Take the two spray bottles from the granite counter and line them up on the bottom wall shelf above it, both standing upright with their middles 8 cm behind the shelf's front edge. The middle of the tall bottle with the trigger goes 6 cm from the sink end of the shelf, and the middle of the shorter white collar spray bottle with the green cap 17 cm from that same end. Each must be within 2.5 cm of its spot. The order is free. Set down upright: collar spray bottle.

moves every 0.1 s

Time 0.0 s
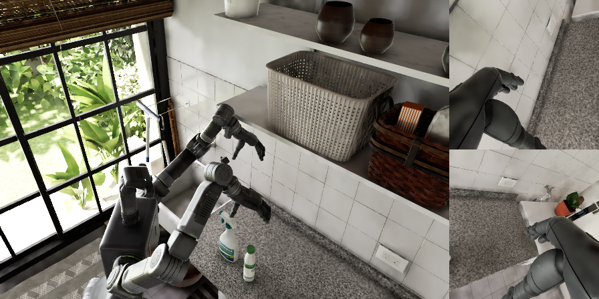C536 R521720456500600500600500497096t515488623i521606624m504606625r487607622l472604602e459716403 L526721539500600500400500500096t515512623i521394624m504394625r487393622l472396602e470732577

R498499499 L498499499
L497501500
L494505500499500499500e497504509
L489511501497499499500e493508519
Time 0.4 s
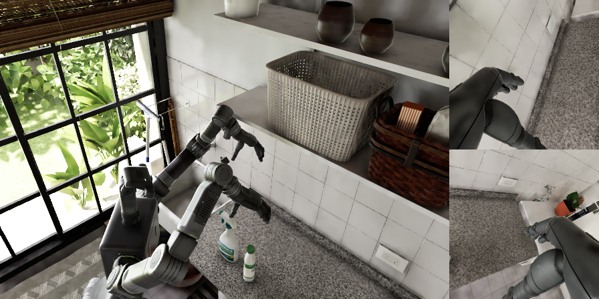C536 R521720456500600500600500497096t515488623i521606624m504606625r487607622l472604602e459716403 L525723539500600499400500500096t515512623i521394624m504394625r487393622l472396602e470733579

L483517504495499499500e489511527
L479524506494499499500e483515534
L477530507493499499500e477517539
L476534509492498499500
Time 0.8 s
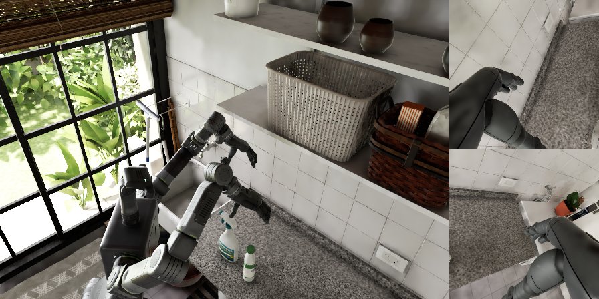C536 R521720456500600500600500497096t515488623i521606624m504606625r487607622l472604602e459717403 L517733541502600491400502498096t515512623i521394624m504394625r487393622l472396602e463738591

L477536511491498500500e477528539
L479537512490498500500
L480536513490498499500
L483536514491498499500
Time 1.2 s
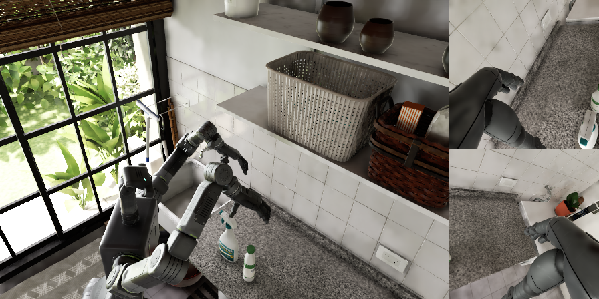C536 R521720456500600500600500497096t515488623i521606624m504606625r487607622l472604602e459716403 L509748545504597478400503494096t515512623i521394624m504394625r487393622l472396602e454750606

R499499499 L486535515492499499500
L489531514493499499500
L491526514494499499500
L494519512495499500500
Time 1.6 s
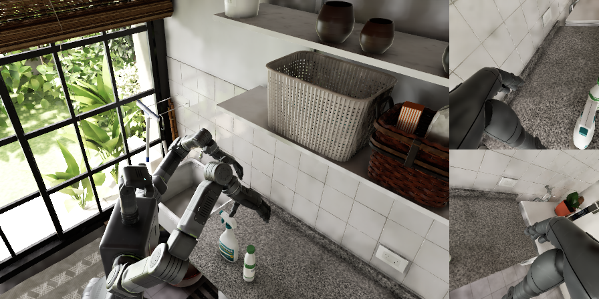C536 R521720456500600500600500497096t515488623i521606624m504606625r487607622l472604602e459716403 L505760551506595469400504492096t515512623i521394624m504394625r487393622l472396602e442762615

L496513509496499500500
L498507505
hold
hold
hold
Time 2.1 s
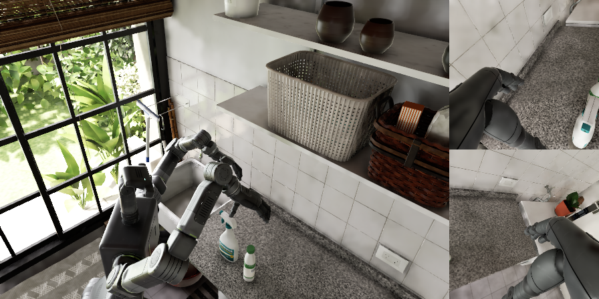C536 R521720456500600500600500497096t515488623i521606624m504606625r487607622l472604602e459716403 L505763553506594466400504492096t515512623i521394624m504394625r487393622l472396602e437765618

hold
hold
L499498498
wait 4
R499497499 L500500499
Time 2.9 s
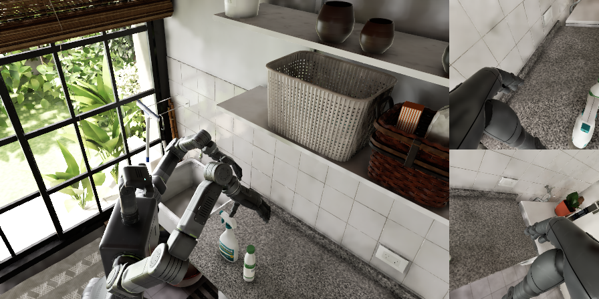C536 R521720456500600500600500497096t515488623i521606624m504606625r487607622l472604602e459716403 L504763553506594466400504492096t515512623i521394624m504394625r487393622l472396602e438765617

R498493499e503498501 Le497498501
R498489499e504496501 Le494495502
R499487499e504492500 L499499499e491491503
R499485498e503489501 Le490490503
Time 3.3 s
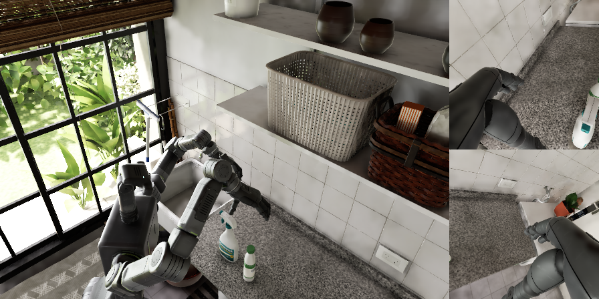C536 R520716456500600500600500497096t515488623i521606624m504606625r487607622l472604602e460714403 L505763553506594466400504492096t515512623i521394624m504394625r487393622l472396602e436763618

R499481498e502485501 Le489488503
R499480498e501483501 Le488486503
R500479499e501481501 Le487485503
R500478499e501480502 Le487484503
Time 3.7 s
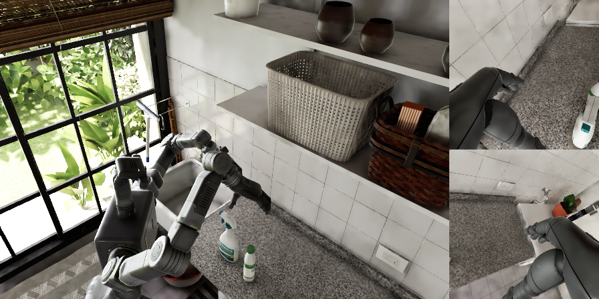C536 R520708456500600500600500497096t515488623i521606624m504606625r487607622l472604602e461708404 L505763553506594466400504492096t515512623i521394624m504394625r487393622l472396602e431758619

R500477499e501480502 Le487483503
R500478498e501480501 Le488483503
R500479498e501481501 Le489484502
R500480498e502482501 Le490485502
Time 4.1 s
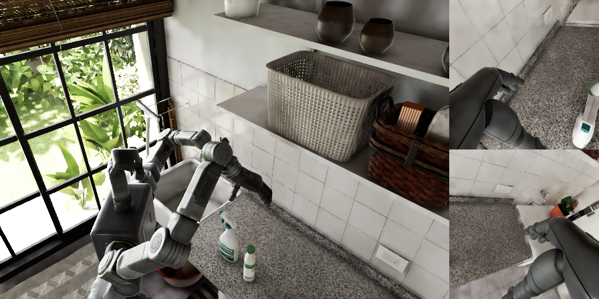C536 R520700456500600500600500497096t515488623i521606624m504606625r487607622l472604602e461700404 L505763553506594466400504492096t515512623i521394624m504394625r487393622l472396602e427751620

R500482499e502484501 Le492486502
R500484499e502487501 L499498499e493488501
R500488499e502490501 L499498499e495491501
R499491499
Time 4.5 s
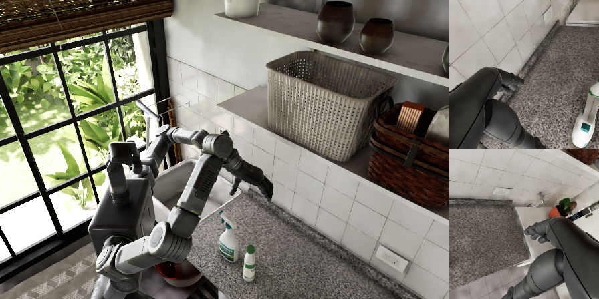C536 R521693456500600500600500497096t515488623i521606624m504606625r487607622l472604602e462694405 L504763553506594466400504492096t515512623i521394624m504394625r487393622l472396602e424746621

R499494499
hold
hold
hold
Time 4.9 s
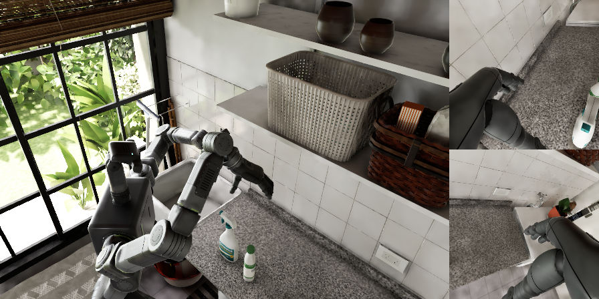C536 R521692456500600500600500497096t515488623i521606624m504606625r487607622l472604602e462693405 L504763553506594466400504492096t515512623i521394624m504394625r487393622l472396602e424746621

hold
R499499498
L500500498499500500500
L501503496497501500500
L502507495495501500500
L503511493493501500500
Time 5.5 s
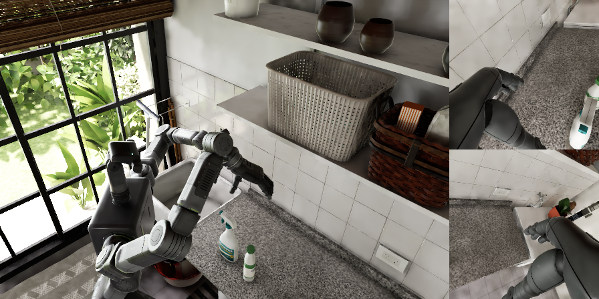C536 R521692456500600500600500497096t515488623i521606624m504606625r487607622l472604602e462693405 L505764552506593463400503492096t515512623i521394624m504394625r487393622l472396602e424746621

L503515492491500500500
L504518491489500500500
L504520491487500500500
L503522491486500501500
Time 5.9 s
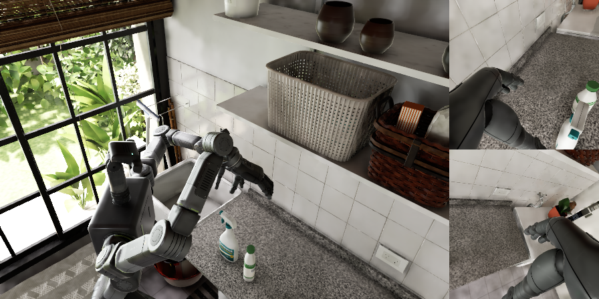C536 R521692456500600500600500497096t515488623i521606624m504606625r487607622l472604602e462693405 L507771548506586450400502493096t515512623i521394624m504394625r487393622l472396602e421748621

L502523492484499500500
L501524494484497500500
L500524496483496499500
L498523498483495499500e485497501
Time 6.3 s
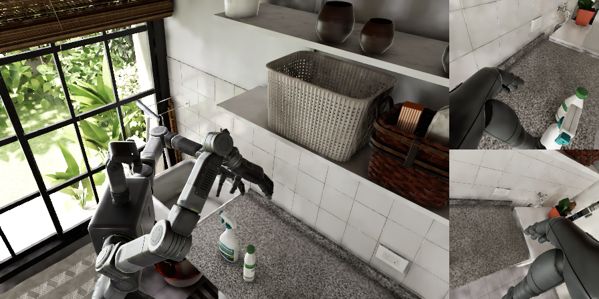C536 R521692456500600500600500497096t515488623i521606624m504606625r487607622l472604602e462693405 L508780545507573432401500489096t515512623i521394624m504394625r487393622l472396602e415749622

L497523501482494499500
L495522505483493499500e485491501
Re501503502 L494523508484492498500
L492520511485491498500e488488500
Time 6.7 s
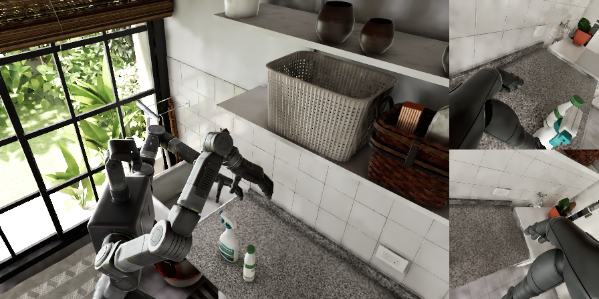C536 R521692456500600500600500497096t515488623i521606624m504606625r487607622l472604602e463692404 L507789546515555418402499481096t515512623i521394624m504394625r487393622l472396602e409747622

Re500504504 L490519513486490498500e491485499
Re499500503 L489513515488490497500e494479499
L488515516490490497500e496484498
L486512516490491497500
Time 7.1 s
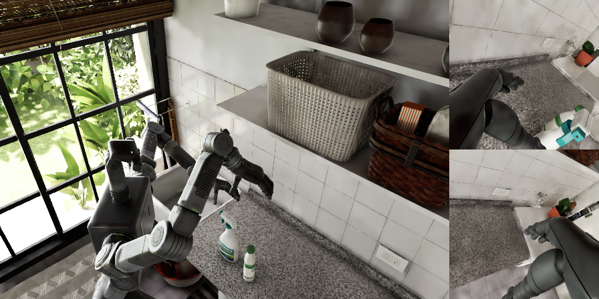C536 R521693456500600500600500497096t515488623i521606624m504606625r487607622l472604602e463694405 L504795552528540413405498468096t515512623i521394624m504394625r487393622l472396602e406742622

L485509517491491497500e499483498
L486508515493492497500
L488507514495493498500e502487498
L489504513495494498500
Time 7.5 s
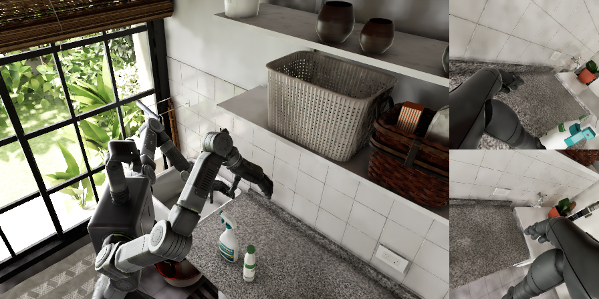C536 R520692456500600500600500497096t515488623i521606624m504606625r487607622l472604602e463693405 L499798559540529413409498458096t515512623i521394624m504394625r487393622l472396602e406736621

L489503511496495498500e504490498
L491501508497495498500
L494501506
L496501503499498499500
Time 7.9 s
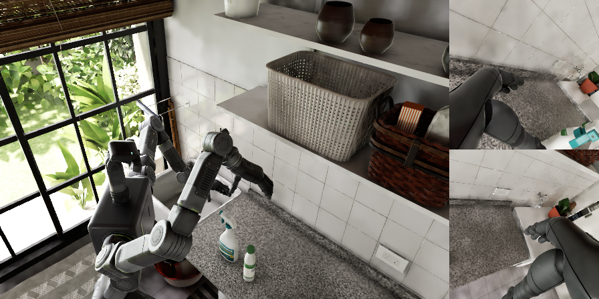C536 R520692456500600500600500497096t515488623i521606624m504606625r487607622l472604602e463693405 L495799563546525415412498452096t515512623i521394624m504394625r487393622l472396602e407733621

L498500501
hold
hold
L499502497
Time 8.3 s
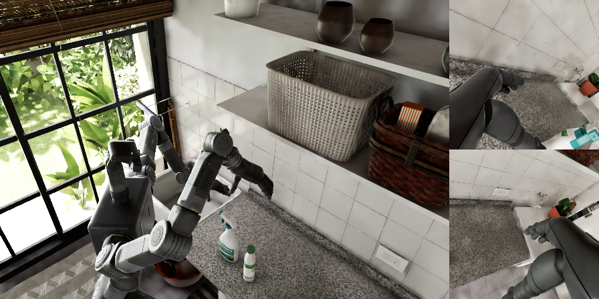C536 R521692456500600500600500497096t515488623i521606624m504606625r487607622l472604602e463694405 L495799564547524415413499451096t515512623i521394624m504394625r487393622l472396602e407733621

L498506494
L496510492
L495513490500499500500
L494516486499498500500
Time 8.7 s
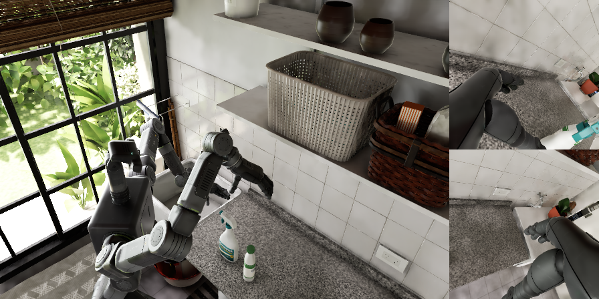C536 R521692456500600500600500497096t515488623i521606624m504606625r487607622l472604602e463693405 L493804561548524415413498451096t515512623i521394624m504394625r487393622l472396602e408737621

L492520482499497499500
L491525479498496499500
L490529477497494498500
L491531476496492497500
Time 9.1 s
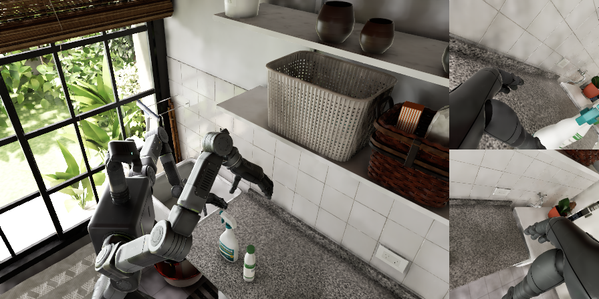C536 R521692456500600500600500497096t515488623i521606624m504606625r487607622l472604602e463693405 L490814553554520418417498445096t515512623i521394624m504394625r487393622l472396602e412750622

L492532475496491497500
L495531473495490497500
L498530472495490497500
L504526470496491497500
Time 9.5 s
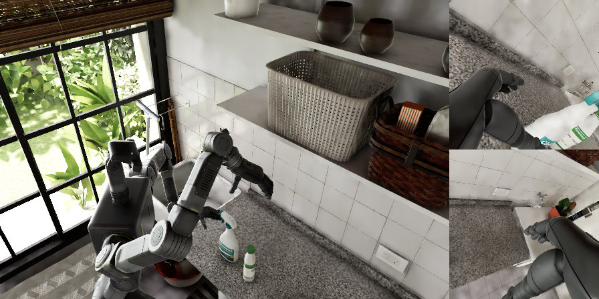C536 R521692456500600500600500497096t515488623i521606624m504606625r487607622l472604602e463693405 L489827543565512425425498434096t515512623i521394624m504394625r487393622l472396602e416773619

L510522469497493498500
L516516469498496499500
L520511469
L521507471
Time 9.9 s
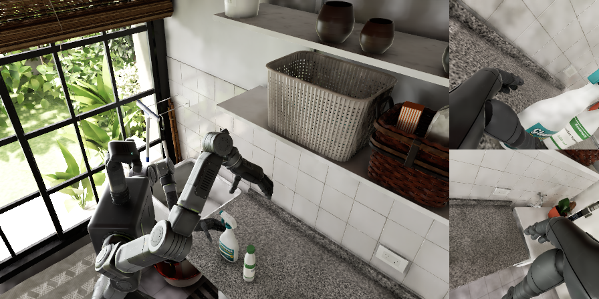C536 R521692456500600500600500497096t515488623i521606624m504606625r487607622l472604602e463693405 L496833531569509428428497431096t515512623i521394624m504394625r487393622l472396602e419791610

L520505474
L519503478
L518500481
L515499485
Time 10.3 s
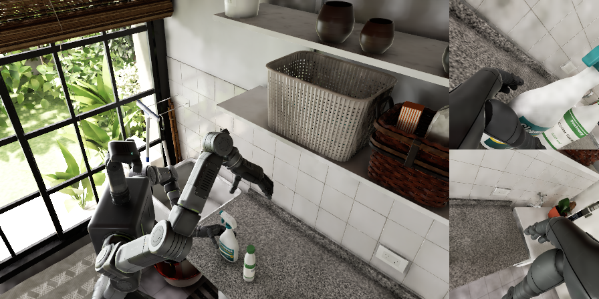C536 R521692456500600500600500497096t515488623i521606624m504606625r487607622l472604602e463693405 L504834523569509428428497431096t515512623i521394624m504394625r487393622l472396602e424799604

L513498487
L509498490
L506498492
L503498495
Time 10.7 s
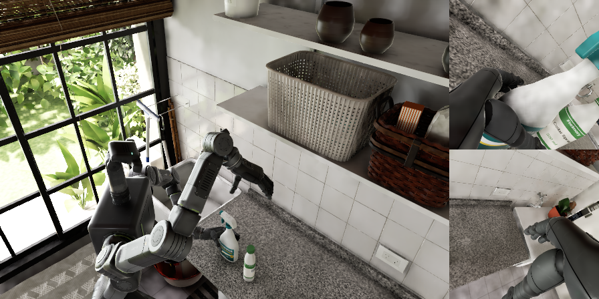C536 R521692456500600500600500497096t515488623i521606624m504606625r487607622l472604602e463693405 L508834519569509428428497431096t515512623i521394624m504394625r487393622l472396602e426802601

hold
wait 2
Lt500496501i500505501m500505500r500505500l500503502
hold
Li500505501m500505500r500505500l500503502
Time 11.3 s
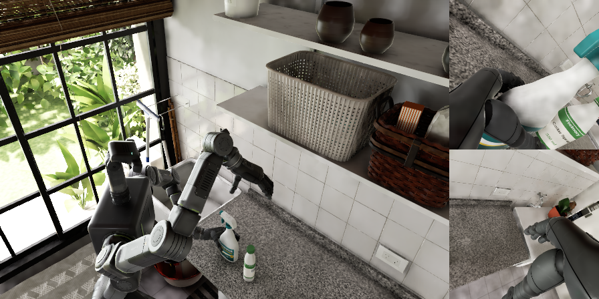C536 R521692456500600500600500497096t515488623i521606624m504606625r487607622l472604602e463693405 L508834519569509428428497431096t515509624i521399625m504398625r488397622l472398604e427802600

Lt500493500i500506500m500505500r500505500l500504502
Lt500494500m500505500r500505500
Lt500495500i500504500m500505500r500505500l500503501
Lt500495500i500505500m500505500r500505500l500501501
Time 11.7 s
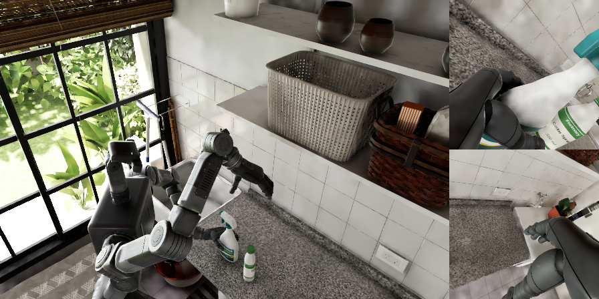C536 R521692456500600500600500497096t515488623i521606624m504606625r487607622l472604602e463693405 L508834519569509428428497431083t515502624i521405625m504403625r488403622l472402606e427802600

Lt500494500i500505500m500505500r500505500
Lt500494500m500505500r500505500l500504502
Lt500494500i500505500m500505500r500505500l500501500
Lt500494500i500505500m500505500r500505500l501502501
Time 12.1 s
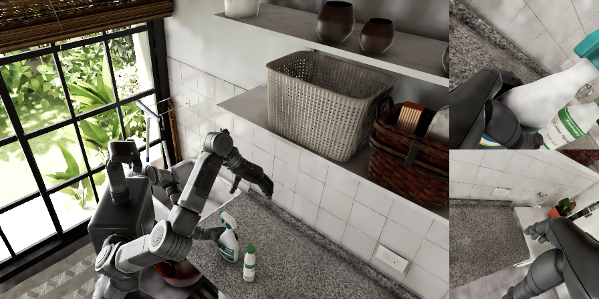C536 R521692456500600500600500497096t515488623i521606624m504606625r487607622l472604602e463693405 L508834519569509428428497431071t515496624i521410625m504409625r488409622l472405607e427802600

Lt500495500i500505500m500505500r500505500l501503501
Lt500495500i500505500m500505500r500505500l501509503
Lt500495500i500505500m500505500r500505500l500502501
Lt500495500i500505500m500505500r500505500l500504501
